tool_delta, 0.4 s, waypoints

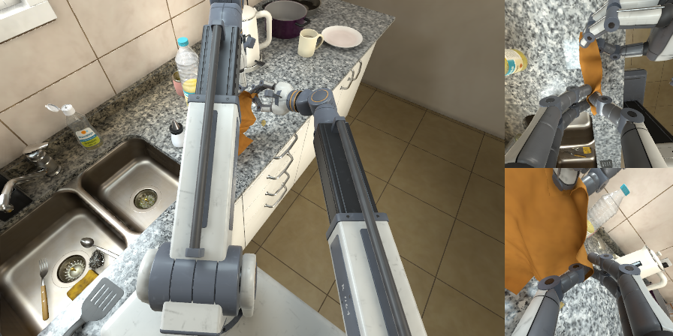R 7 569 677, -72 36 59, 19 -72 67, 0, tips 0 -5 147, 12 6 148, -12 6 147. L -52 508 622, 1 100 0, 70 0 -72, 0, tips 0 9 147, 12 -4 148, -12 -4 148. Camera 1634, 0 82 57, 100 0 0

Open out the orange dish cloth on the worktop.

R565550521499492446500t500506497i500495498m500495498 L459460476506496543501t500495497i500504497m500506498
